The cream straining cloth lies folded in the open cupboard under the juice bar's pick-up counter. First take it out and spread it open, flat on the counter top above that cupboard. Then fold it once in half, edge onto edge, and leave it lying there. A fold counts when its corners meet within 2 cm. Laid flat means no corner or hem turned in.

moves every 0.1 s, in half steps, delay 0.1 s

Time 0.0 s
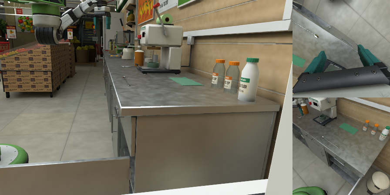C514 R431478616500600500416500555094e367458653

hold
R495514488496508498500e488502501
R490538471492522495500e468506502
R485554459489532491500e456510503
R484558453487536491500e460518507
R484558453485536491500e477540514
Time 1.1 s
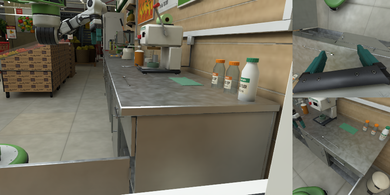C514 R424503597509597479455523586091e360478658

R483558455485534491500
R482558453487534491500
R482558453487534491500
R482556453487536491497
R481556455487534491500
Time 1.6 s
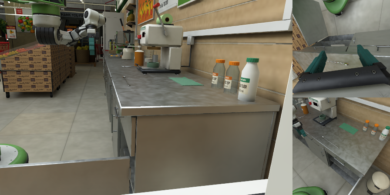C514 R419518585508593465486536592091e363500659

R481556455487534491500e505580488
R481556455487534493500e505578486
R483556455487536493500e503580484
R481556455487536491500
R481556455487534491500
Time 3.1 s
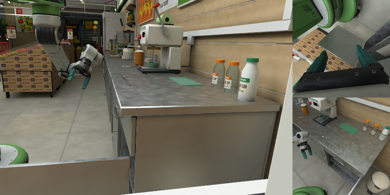C514 R406563549483577438568554549085e361554635

R527552436511480487500
R539550431513472487500
R549548430515468487500
R551546430515466487500
R551546428515466487500
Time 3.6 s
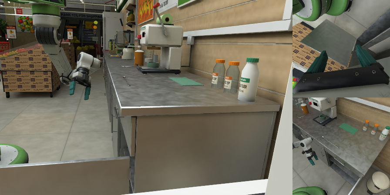C514 R417576532505584446560540569085e371564623

R551546428515466487500
R551546430515464487500
R551544430515464487500
R551544430515466487500
R549544430515466487500e508542393
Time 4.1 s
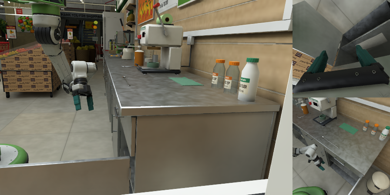C514 R430588513528588463540524589085e381576601

R549546432515466487500e496538388
R549544432515466487500e483532383
R549544432515466485500e471526376
R549544432515464485500
R549546434515464487500
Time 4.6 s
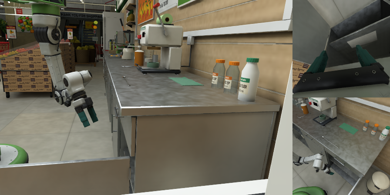C514 R442600495547587486513508599085e375584569

R545544434515466487500
R532532451511476489500
R516514477506488494500
hold
hold
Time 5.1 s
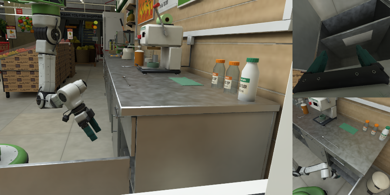C514 R449606485553585502496500600085e365582546

hold
R500506500
R500518500e502516498
R500534500e500534498
R500548500e502546500
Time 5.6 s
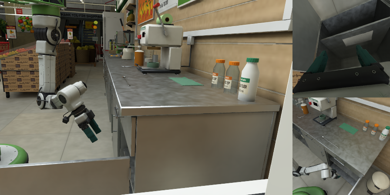C514 R449610485553584502496500600085e365586546

R500556500e502546504
R500552502e502544504
R500544500e500542500
R500538500e500542498
R500538500e500542496
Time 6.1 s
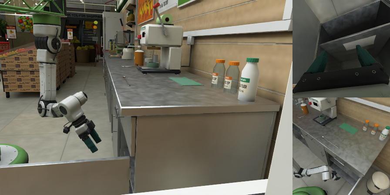C514 R449623485554584502496500600085e365597547

R500532500e500542494
R500520500e500530494
Re500512496
hold
hold
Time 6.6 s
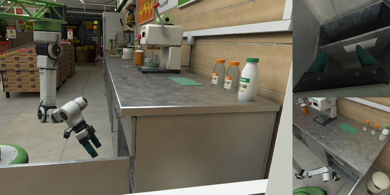C514 R449627485554584502496500600085e365603546

hold
hold
R521532506501490488500
R541564513502482476500
R552578520502478470500
R554572524500480470500
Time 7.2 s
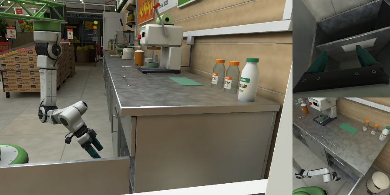C514 R455636487562578507488500599085e365604549

R565564531500486476500
R573556541501492486500e509498489
R580546550500496494500e515496485
R587538558e517496481
R587534560e520494472
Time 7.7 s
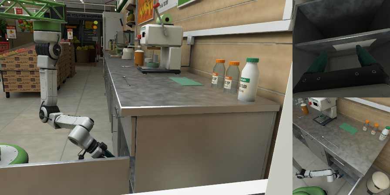C514 R473651497571569514478502598085e368603545

R587532566e526492472
R581528570500500498500e531492482
R574524579
R565522587
R557518594
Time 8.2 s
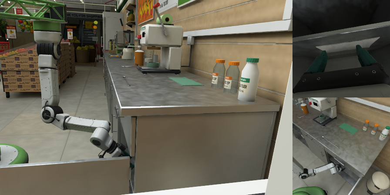C514 R493658515571568514478502598085e375601540

R551516598
R547514597
R543514587
R538512575e531498518
R531512560
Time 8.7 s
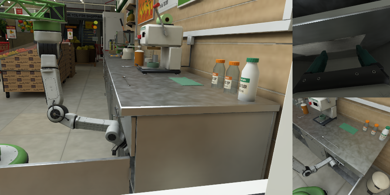C514 R506663539572568514478502598085e383601544

R525512544
R516508523
hold
hold
hold
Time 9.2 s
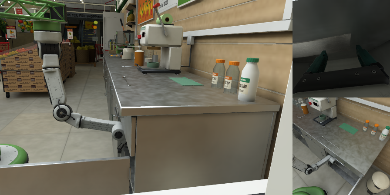C514 R510665547572568514479502598085e387600545

R498502500
R500508500
R500512500
R500512500
R500510500
R500510500
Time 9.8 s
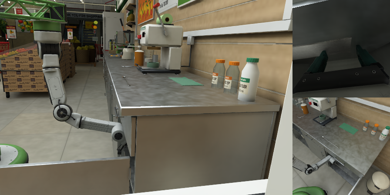C514 R510667547572568514478502598085e388600544

R500500500
hold
hold
hold
hold
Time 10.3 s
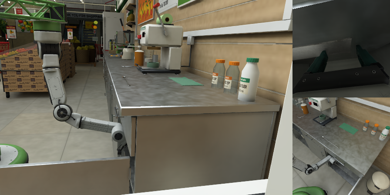C514 R510667547572568514478502598085e388600544

hold
R500502498
R500504498
R500504498498502500500
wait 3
R500508498500500502500
R500510498
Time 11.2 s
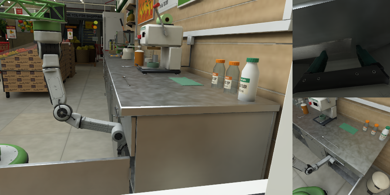C514 R510667547572568514479502598085e388599544

hold
hold
R500512494498502500488
R501514490498502500478
R503514484498502502500
R502514480498502502467
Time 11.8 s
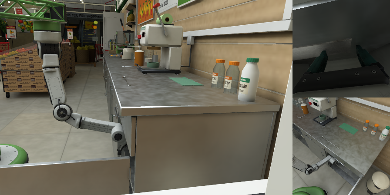C514 R510667546572568515478502598077e388599543

R502514480
R502514480498502502490
R503514482496502502490
R504514480496504502490
R504514478496504502490
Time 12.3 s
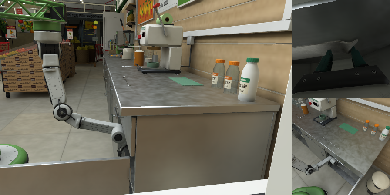C514 R511667543572568514478503598054e389599542

R504514476496502500490
R504514476494502500473
R504514480492504501490
R506514475490504501490
R506514473488504499490
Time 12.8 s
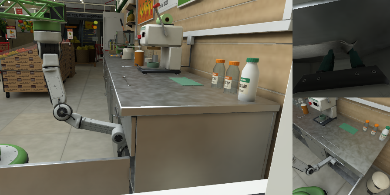C514 R511667542572568514477504597036e389598541

R506514469488506499490
R504516478492504501490
R504516478492504501490
R506514475492506501490
R507514481492506501490
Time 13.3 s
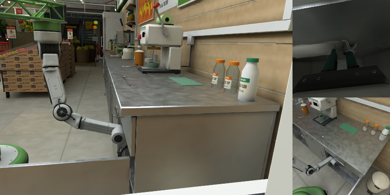C514 R511667539572568513477506597027e389598540

R505514486492504501490
R505514488492504499490
R503514490496504498491
R505514490496504500491
R505514490496502500491
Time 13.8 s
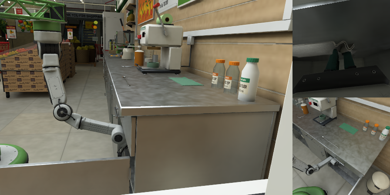C514 R511667539573568511478507597019e389598541

hold
R502514496498502502495
R496514500498502502495
hold
hold
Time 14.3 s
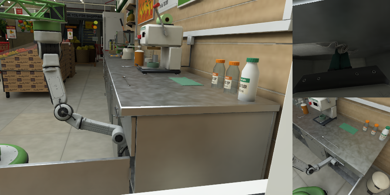C514 R513667537574567508480510597006e390598541

hold
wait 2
R482502499
R466490497
R449480490
R439476485e437522545
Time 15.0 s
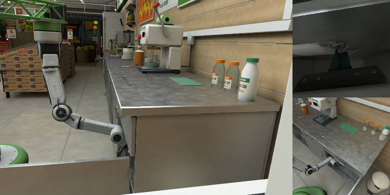C514 R508666537573568508480510597006e383601543

R433478483e441522567
R431480483e453520590
R431480483
R433478483500500502490
R430476481e504496608
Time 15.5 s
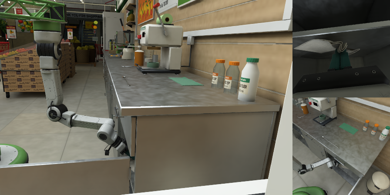C514 R490660532573568509480509597006e373605568

R426476479e503492590
R418474482e498490576
R414472478500500500500
R412470478
R414468478e506488550
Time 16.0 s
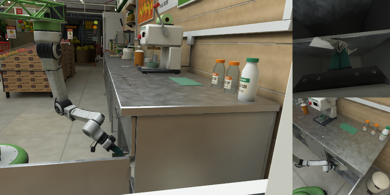C514 R470653527573568508480509597006e373602588

R414466478e517486545
R418468480e529482542
R435474483502510502500e529482540
R455482485504522502500
R471488488504532500500
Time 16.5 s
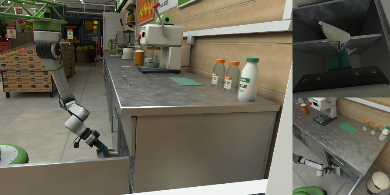C514 R451645522573568506484509598006e378598599

R479490490504536500500
R483492491506538500500
R483490489506538500500
R483492489504538500500
R483492489504538500500
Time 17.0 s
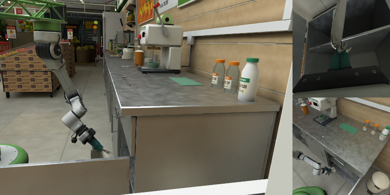C514 R446643520572568486516504599006e385591611

R483492491504538500500
R483492491504540502500
R483492491504540502500
R483492491504536500500
R490494495504522500500
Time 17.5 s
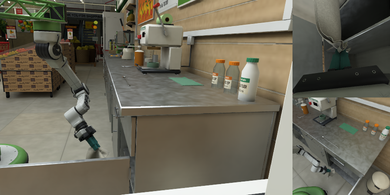C514 R441641517563569465549500587005e395581620

hold
R500500500500502500500
hold
hold
hold
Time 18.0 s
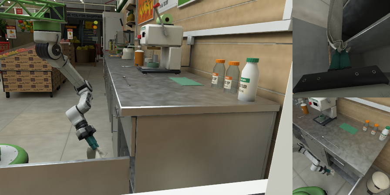C514 R441640517561569461555499584005e397579621

R500498500
R500488500e500488500
R500476500e500474500
R500462500e500460500
R500452500e502456500
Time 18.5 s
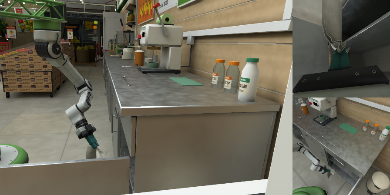C514 R441637517561569461554499584004e397575621

R500444500e502454502
R500450500e502456502
R498456500e500458500
R498458500e500458500
R500456500e500458500
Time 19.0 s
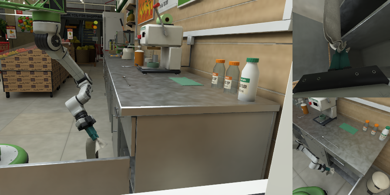C514 R440624517561569461554499584004e397563622

R500456498e500458500
R500458498e500458498
R500458500e500456500
R500460500e500456500
R500458500e500456500
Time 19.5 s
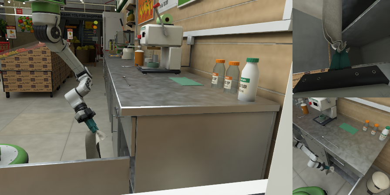C514 R441613517561569461554499584004e397552622

R500458500e500456500
R500466500e500458498
R500480500e500470498
hold
hold
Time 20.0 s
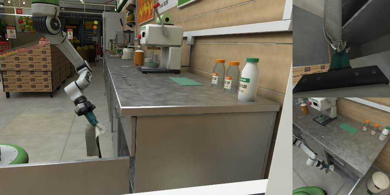C514 R441605517561569461555499584004e396544621

hold
hold
hold
hold
hold
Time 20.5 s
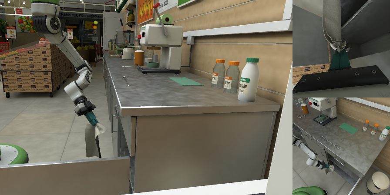C514 R441605517561569461555499584004e397544621

hold
hold
hold
hold
hold
hold
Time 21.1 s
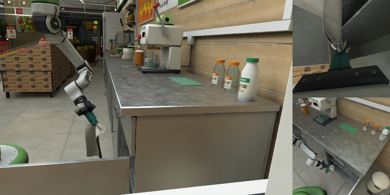C514 R441605517561569461554499584004e397544621

hold
hold
hold
hold
hold
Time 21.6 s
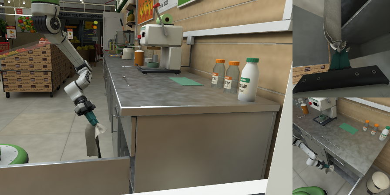C514 R441605517561569461554499584004e397544621

hold
R501458484502510502500
R502416468504520506500
R501396460507526508500
R501396458506526506500e581460482
R503396458506524506500e582458476
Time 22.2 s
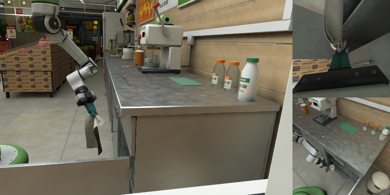C514 R441586510551574456567498574004e410537620

R503396460506524506500e580456470
R503396460506526506500e578452466
R501398460506526506500e577446462
R501398460506524506500e577440458
R501398462504524506500e573434456
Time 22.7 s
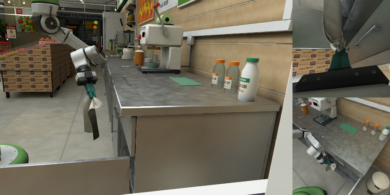C514 R441560500537579451581498558004e431524610

R503396464504524506500e567430459
R504394470504522506500e557430460
R504392476500506502500e549432462
R507392483496490498500e541440461
R507390489492482495500e535438463
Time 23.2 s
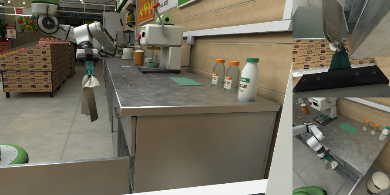C514 R442532493530581449587500550004e445506600

R508388493492482495500e531434464
R506388494492482495500e532426466
R508388493492480495500
R518390493492480495500
R531396490492478495500
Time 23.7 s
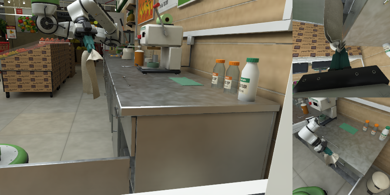C514 R445503491542575449577500564004e453488591

R559422486494478494500
R587448481495478492500
R605474480496480494500
R609488480496480494500e502492496
R613496480496480494500
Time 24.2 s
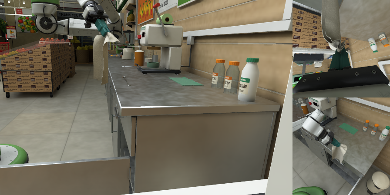C514 R466490487554571455563500577004e455480587

R609500482496482494500
R588526493496488496500
R565554509498492496500
R546572527
R535574540e481548548
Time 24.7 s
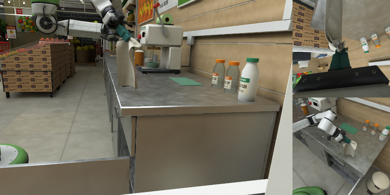C514 R487499487561568460555500583004e454487588

R532570550
R534568554
R534568554
R534566554
R534564554500498500500e467540547
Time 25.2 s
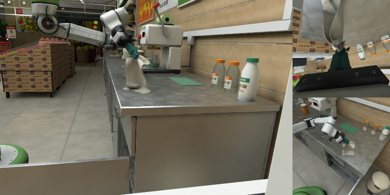C514 R496517500561568459555500583004e446500602

R536564555e465536545
R536564555e463540543
R536564555e465538537
R536564555
R536562555
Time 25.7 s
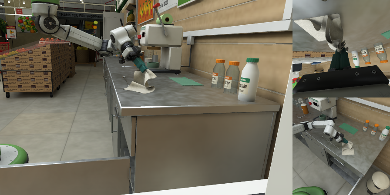C514 R505534514561568460555500584004e437510613

R534560554
R530556548
R525548538
R518538529e485510511
R509520515
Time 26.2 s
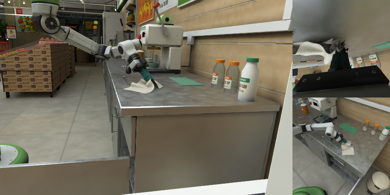C514 R513548525561568460555500584004e430517617

hold
hold
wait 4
R500498498
hold
hold
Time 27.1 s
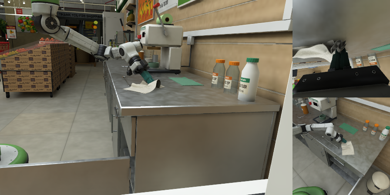C514 R513548526561568460555500584004e430516618

hold
R504500506500500500513
R507500512500500500529
R509500515
R509498515500500500540
R509498515500500500539
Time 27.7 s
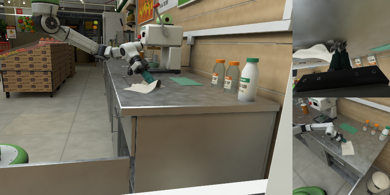C514 R514548528561568460555500584015e430516619

R509498513500500500540
R507496512500500500538
R505490512500500500532
R501462512
R493432513500500502510
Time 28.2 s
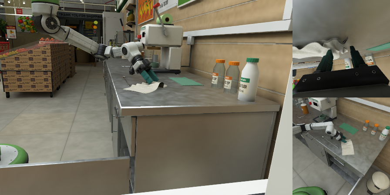C514 R516547532561568460555500584060e429514620

R476414506504500506500e519440515
R462416497509500513489
R445422484516500521500
R434430479518500529485
R430434475520500533500
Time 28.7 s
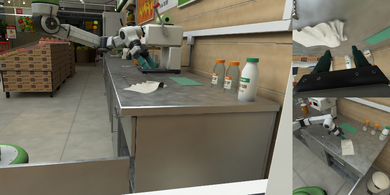C514 R507526531553577465555500584055e436497621

R428434475520500533493e543412461
R426434475522500532500e539412459
R430436479520500531500
R455460485513500519500
hold
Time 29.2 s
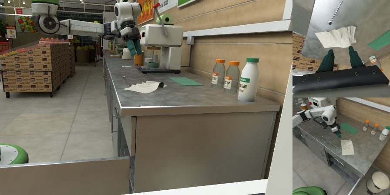C514 R489510526530593480555500584044e445478611

hold
R500500498500500502500
hold
hold
R528528500507500508500
